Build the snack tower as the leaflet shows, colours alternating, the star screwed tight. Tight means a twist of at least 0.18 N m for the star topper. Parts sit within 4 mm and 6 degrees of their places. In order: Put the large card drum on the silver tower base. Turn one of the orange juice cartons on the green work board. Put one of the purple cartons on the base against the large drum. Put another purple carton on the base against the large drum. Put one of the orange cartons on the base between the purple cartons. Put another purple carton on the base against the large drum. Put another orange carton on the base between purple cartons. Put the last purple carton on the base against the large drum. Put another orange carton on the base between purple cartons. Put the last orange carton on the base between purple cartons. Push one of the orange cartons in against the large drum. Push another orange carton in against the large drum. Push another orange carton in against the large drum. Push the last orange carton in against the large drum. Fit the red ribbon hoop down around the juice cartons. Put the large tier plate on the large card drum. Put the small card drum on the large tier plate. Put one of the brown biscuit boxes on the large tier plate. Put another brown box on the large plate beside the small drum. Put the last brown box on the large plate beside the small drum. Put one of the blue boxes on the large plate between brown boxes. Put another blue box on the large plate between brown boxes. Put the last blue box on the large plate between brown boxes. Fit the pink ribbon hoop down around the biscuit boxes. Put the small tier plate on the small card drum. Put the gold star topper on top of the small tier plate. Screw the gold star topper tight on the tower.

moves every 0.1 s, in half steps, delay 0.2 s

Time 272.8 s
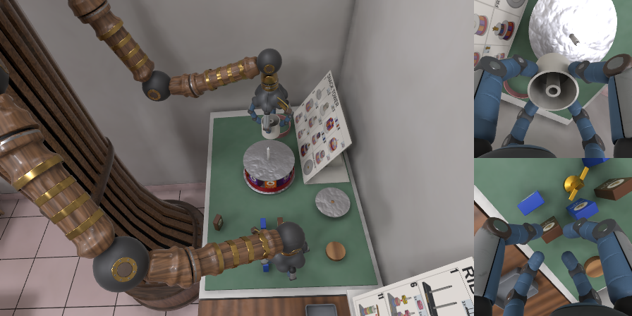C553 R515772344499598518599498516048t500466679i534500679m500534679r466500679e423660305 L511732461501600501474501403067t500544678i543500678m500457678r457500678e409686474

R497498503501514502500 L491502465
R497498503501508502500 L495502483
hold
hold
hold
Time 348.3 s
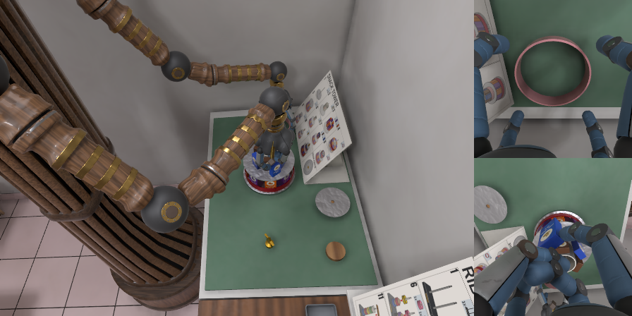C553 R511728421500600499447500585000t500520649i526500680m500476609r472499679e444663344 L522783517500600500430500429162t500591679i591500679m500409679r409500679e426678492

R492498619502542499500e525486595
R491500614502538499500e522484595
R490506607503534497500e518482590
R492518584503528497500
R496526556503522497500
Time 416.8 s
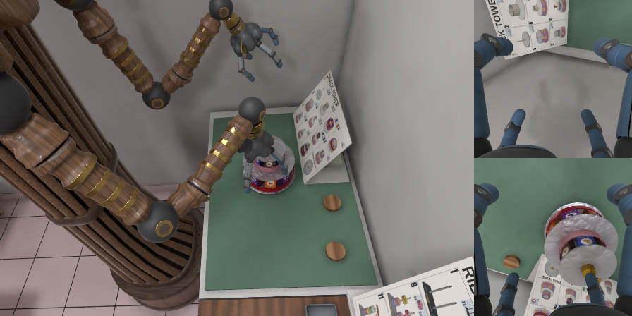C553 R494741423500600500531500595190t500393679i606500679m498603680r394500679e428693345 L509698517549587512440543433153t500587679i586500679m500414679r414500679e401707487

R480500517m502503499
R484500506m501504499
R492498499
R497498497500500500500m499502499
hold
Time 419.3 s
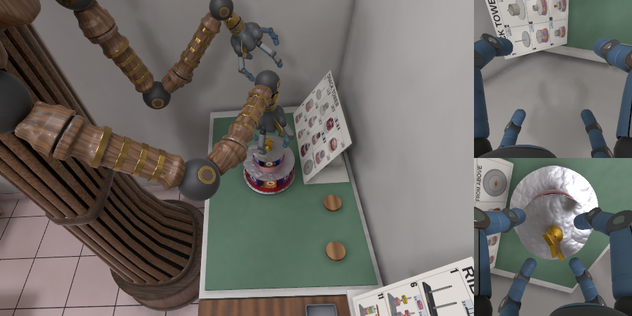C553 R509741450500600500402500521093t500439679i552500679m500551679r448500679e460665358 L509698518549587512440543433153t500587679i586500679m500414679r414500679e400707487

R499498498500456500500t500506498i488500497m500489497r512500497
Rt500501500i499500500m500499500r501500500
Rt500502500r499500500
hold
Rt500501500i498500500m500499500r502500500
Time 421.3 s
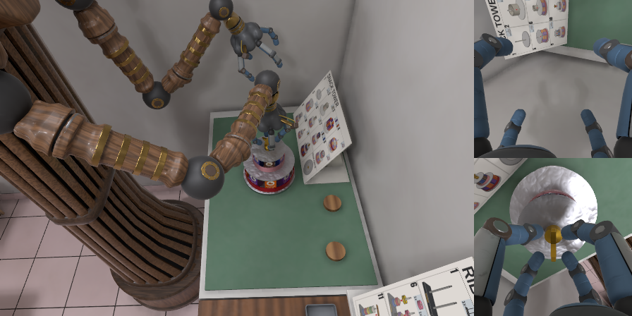C553 R509741450500600500401500487045t500468679i529500679m500533679r467500679e462662356 L509698518549587512440543433153t500587679i586500679m500414679r414500679e400707487

Rt500504500i495500500m500495500r504500500
Rt500504500i494500500m500495500r504500500
Rt500504500i494500500m500495500r505500500
Rt500504500i494500499m500495500r505500500
Rt500504500i494500499m500495500r505500500
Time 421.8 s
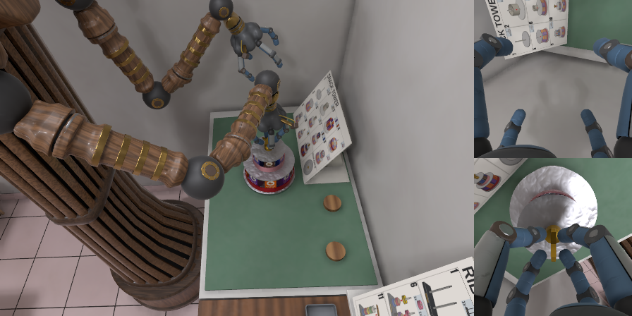C553 R509741450500600500401500487032t500474679i521500679m500526679r473500679e462662356 L509698518549587512440543433153t500587679i586500679m500414679r414500679e400707487

Rt500505500i494500500m500495500r505500500
Rt500505500i499500500m500495500r505500500
Rt500505500m500495500r505500500
Rt500505500i501500499m500494500r505500500
Rt500505500m500494500r505500500
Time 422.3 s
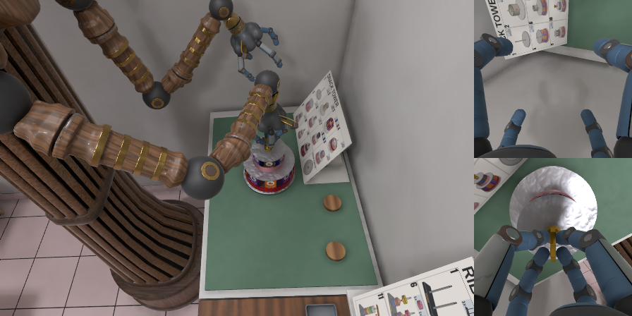C553 R509741450500600500401500487018t500481679i518500680m500519679r480500679e462662356 L509698518549587512440543433153t500587679i586500679m500414679r414500679e400707487

Rt500499500m500499499r506500500
R497498497500502500500t500503498i495499498m499494497r504500498
R497500497500518500500t500514492i479499488m499478487r519500488
R499500498500542500500t500524485i467500478m499466477r531500477
R499498498500568500500t500526483i465499474m499462472r534501474
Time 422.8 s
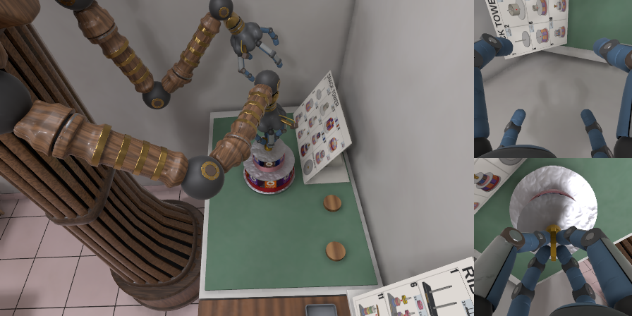C553 R509741450500600500400500493013t500484679i516500678m501516679r485499678e462662357 L509698518549587512440543433153t500587679i586500679m500414679r414500679e400707487

R496496498500588500500t500526481i464498472m497462470r533503474
R496496498502598499500t500525482i465497473r532504475e481526511
R497494500500600497500i465496473m496463471
R497494500499600498500
R497494500500602500500
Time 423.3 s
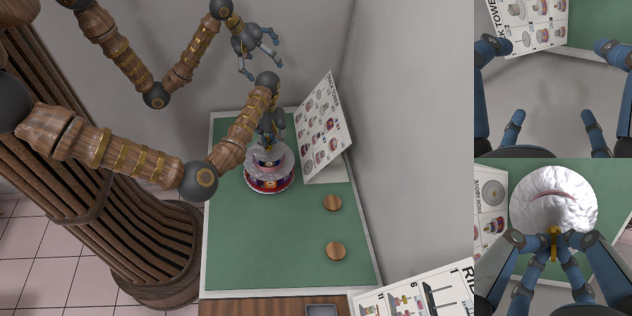C553 R509742450500600500427500568007t500487677i514502677m503513678r488498676e456670359 L509698518549587512440543433153t500587679i586500679m500414679r414500679e400707487

R497494500500600500500
R497494500499598498500t500526482i465495472m496462470r532506475
R497494500499584498500e486516518
R498494501500562497500
R498494501502546499500i465494473m495463471r531507476
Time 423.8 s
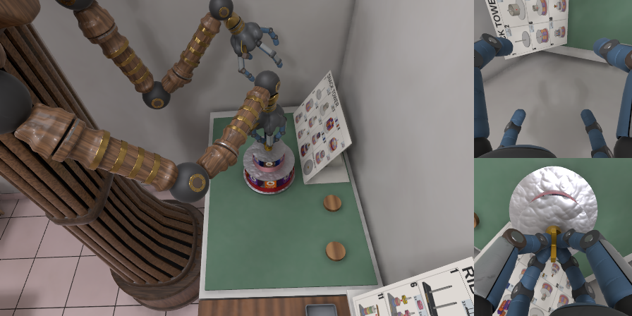C553 R508742449500600499510501600007t500487677i514502677m503513678r489497676e449678364 L509698518549587512440543433153t500587679i586500679m500414679r414500679e400707487

R498494501500536500500
R498494501500530500500
R500494500500528497500t501525482i465493473r531509476
R500494500500528497500
R500494500500528500500
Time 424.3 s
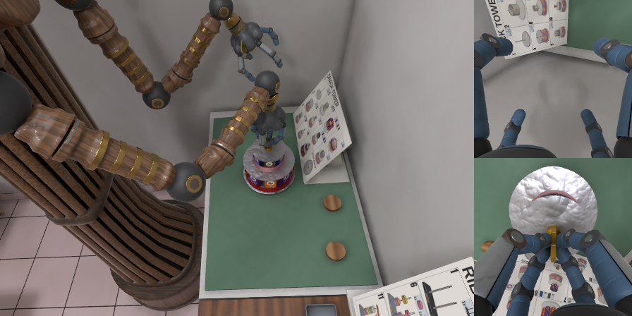C553 R508742450500600500544500590007t500487677i514502677m503513678r489497676e446681366 L509698518549587512440543433153t500587679i586500679m500414679r414500679e400707487

R500494500500528500500
R500494500500528500500t501526482i465492473m493463471r530510477
R500494500502528499500
R500494500500528497500
R500494500499530498500t501526482i465491473r530511477
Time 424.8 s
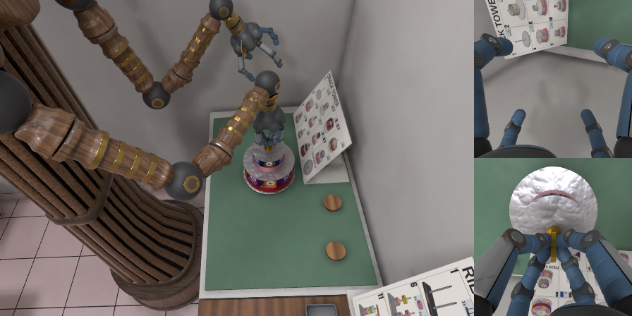C553 R508742450499600500567501574007t500487677i514502677m503513678r489497676e444683368 L509698518549587512440543433153t500587679i586500679m500414679r414500679e400707487

R500494500500530500500t501526482m492464471
R499494498502528499500t501526482i465490473r530512477e501498504
R499494498500528497500t502526482
R500494500500528500500t502526482
R500494500500530500500t502525482i465489473r529512478
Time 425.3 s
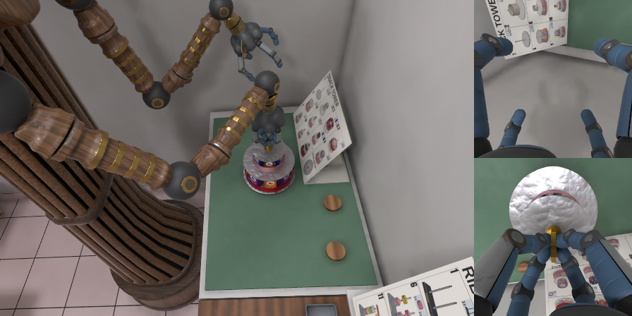C553 R508742450500600500585500552007t500487677i514502677m503513678r489498676e442684370 L509698518549587512440543433153t500587679i586500679m500414679r414500679e400707487

R500494500500530500500t502525482m491464471
R500494500500528497500t502525482r529513478
R500494500500528497500t502526482m490464471
R502494499500530500500t502526481i465489472
R502494499500530500500t502526482
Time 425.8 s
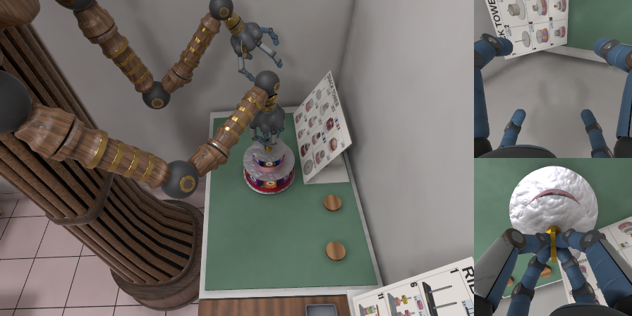C553 R508742450500600499596500527007t500486677i514501677m504513678r489498676e440685372 L509698518549587512440543433153t500587679i586500679m500414679r414500679e400707487

R502494499502530499500t502526482m489463471r529513478
R502494499502524499500t502526482i465488472
R502494499499516498500t502526481m488463471
R502494499499512498500t502526481r528514478
R502494499500510500500t503526481m487464471
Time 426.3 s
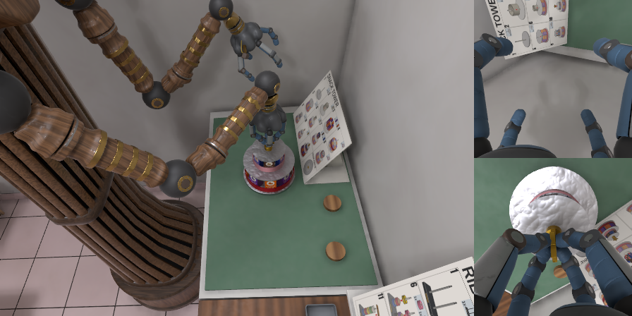C553 R508742450499600500600501504007t500486678i514501677m504513678r489498676e439686374 L509698518549587512440543433153t500587679i586500679m500414679r414500679e400707487

R500492497502510499500t503526481
R500492497500510497500t503526482m486464471
R502492499499510498500t503526482r528514479
R502492499500512500500t503526481
R502492499502512499500t503526481i464488472m485463471
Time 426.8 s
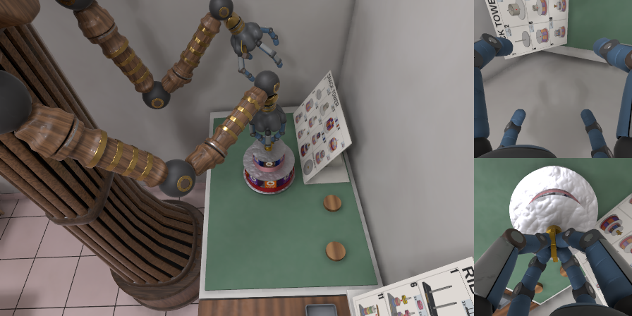C553 R508742450499600499600501494007t500486678i514501677m504513678r489499676e438687374 L509698518549587512440543433153t500587679i586500679m500414679r414500679e400707487

R500494497502510499500t503526481r527514479
R500492497500510500500t503526481i465487472
R502492499499510498500t503526481m484463470
R497498497502496499500t504526481r527514479
Rt504526481m483464470
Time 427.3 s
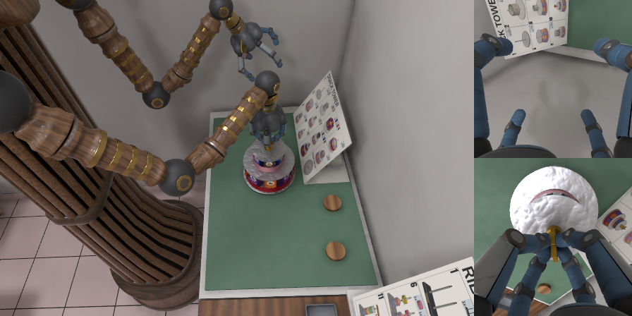C553 R508742450499600499599501485007t500486678i514501677m505513678r489499676e438687375 L509698518549587512440543433153t500587679i586500679m500414679r414500679e400707487

Rt504526481r527515479
Rt504526481
Rt504526481m483464470
Rt502515491i478493486m494477485r516508490
Rt500501499i498499499m499498499r502501499
Rt500499500i501500500m500501500r499500500
Rt500499500i501500500m499501500r498500500
Rt500499499i501499499m499501499r498501499
Rt500498499i501499499m498502499r497501499
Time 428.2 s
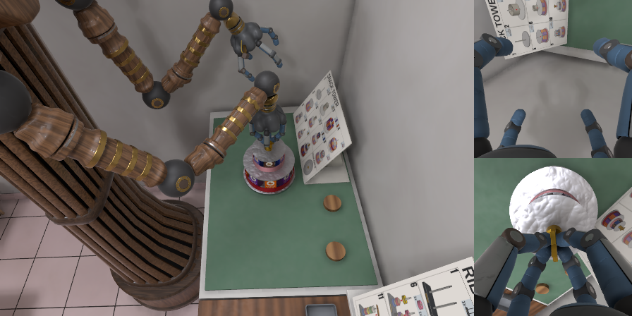C553 R508742449500600500599500489011t500484678i517502678m506515678r488498677e437687374 L509698518549587512440543433153t500587679i586500679m500414679r414500679e400707487

Rt500491500i508499500m496510500r489502501
Rt500483500i516498500m495518500r482502502
Rt500478501i521498501m495524500r479501503
Rt500481501i520499501m498520501r479500502
Rt500484501i518500501m499518501r480500501
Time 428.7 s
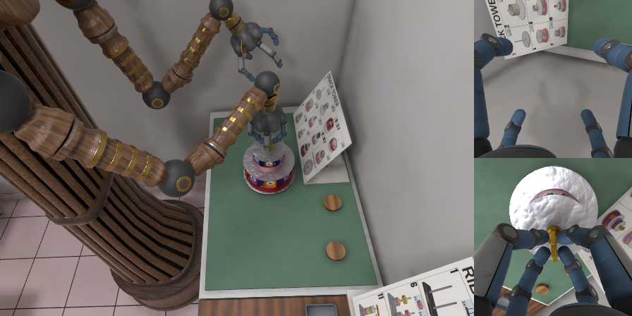C553 R508742450499600500599501488036t500471678i527500677m502527678r475500677e437687374 L509698518549587512440543433153t500587679i586500679m500414679r414500679e400707487

Rt500490500i512500500r485500500
Rt500494500i507500500r491500500
hold
hold
Rm500501500
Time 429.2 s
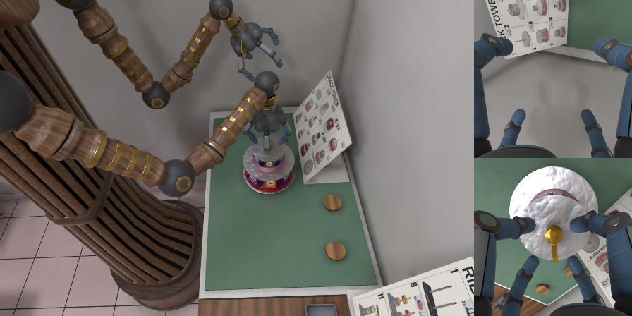C553 R508742450499600500599501488078t500451679i549500678m500549679r451500679e437688374 L509698518549587512440543433153t500587679i586500679m500414679r414500679e400707487

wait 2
R499492498
R499482498
R499466498
R497454497
R501448489
R504450478
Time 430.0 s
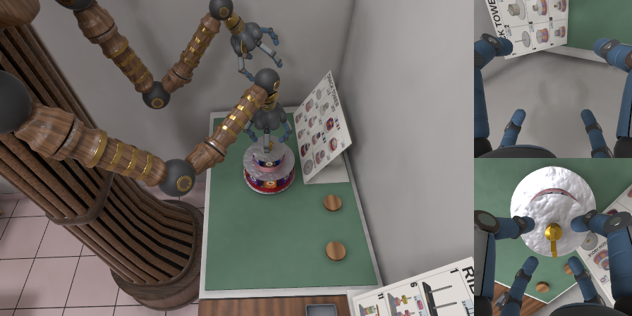C553 R508737450500600500599500488079t500451679i549500678m500549679r451500679e439686374 L509698518549587512440543433153t500587679i586500679m500414679r414500679e400707487

R516462451
R528476425
R535488403e507496454
R537496393e505496448
R534498396e503498452
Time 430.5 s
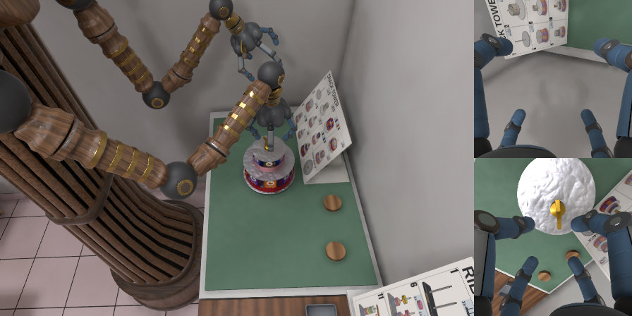C553 R513727437500600501599500489079t500451679i549500678m500549679r451500679e440686367 L509698518549587512440543433153t500587679i586500679m500414679r414500679e400707487

R527498410
R521498433
R514498456
R506498479
hold
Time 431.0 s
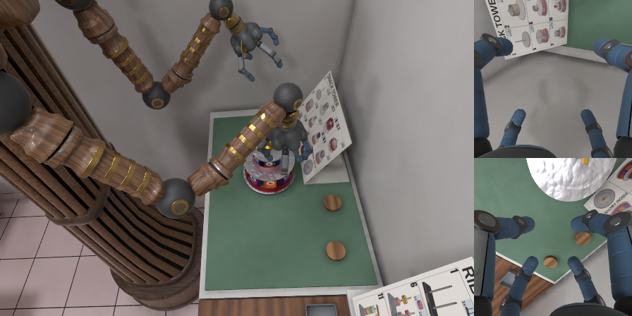C553 R522727414499600501599501489079t500451679i549500678m500549679r451500679e439686357 L509698518549587512440543433153t500587679i586500679m500414679r414500679e400707487

R499498498
hold
hold
hold
hold
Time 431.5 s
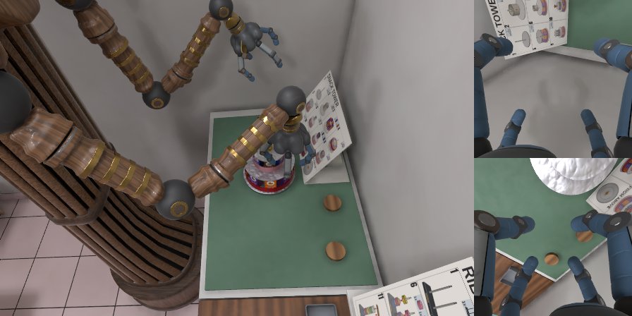C553 R523727412499600500599501489079t500451679i549500678m500549679r451500679e439686356 L509698518549587512440543433153t500587679i586500679m500414679r414500679e400707487

hold
hold
hold
hold
hold
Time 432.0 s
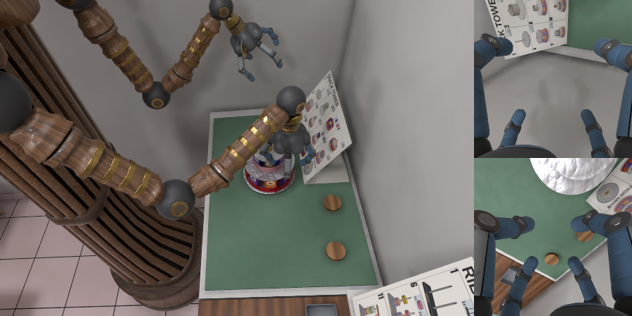C553 R522727412499600500599501488079t500451679i549500678m500549679r451500679e439686356 L509698518549587512440543433153t500587679i586500679m500414679r414500679e400707487

done
